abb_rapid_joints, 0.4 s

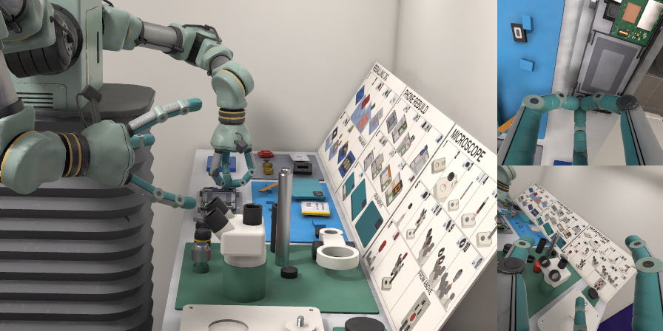R joints 11 121 -85 125 33 84 70, 284 -424 1028, 82 57 -7, 57 -82 3, 142, tips 0 -82 147, 71 41 147, -71 41 147. L joints 74 49 -96 126 -139 98 -87, 376 209 792, 0 0 -100, -72 -70 0, 4, tips 0 9 132, 9 -5 132, -9 -5 132. Torso joints 329. Base. Camera 348 -1605 1313, 4 97 -25, 100 -3 3
T_ROB_R: MoveAbsJ [11.5,121.2,-84.6,124.8,33.1,84.1,70.2], vmax, fine, tool0;
T_ROB_R: g_MoveTo 142.1;
T_ROB_R: Set_thumb [0.0,-81.8,146.7];
T_ROB_R: Set_index [70.7,40.7,146.7];
T_ROB_R: Set_middle [-70.7,40.7,146.7];
T_ROB_L: MoveAbsJ [74.4,48.7,-96.2,125.6,-139.2,98.3,-87.0], vmax, fine, tool0;
T_ROB_L: g_MoveTo 4.3;
T_ROB_L: Set_thumb [0.0,9.5,132.2];
T_ROB_L: Set_index [8.8,-5.1,132.3];
T_ROB_L: Set_middle [-9.4,-5.4,132.3];
Set_torso [329.4];
Set_base [0.0,0.0,0.0];

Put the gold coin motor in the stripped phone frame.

T_ROB_L: MoveAbsJ [73.8,48.4,-96.4,125.0,-139.7,97.8,-86.9], vmax, fine, tool0;
T_ROB_L: g_MoveTo 0.0;
T_ROB_L: Set_thumb [0.0,4.6,129.1];
T_ROB_L: Set_index [2.0,-1.9,127.3];
T_ROB_L: Set_middle [-2.3,-1.4,127.2];
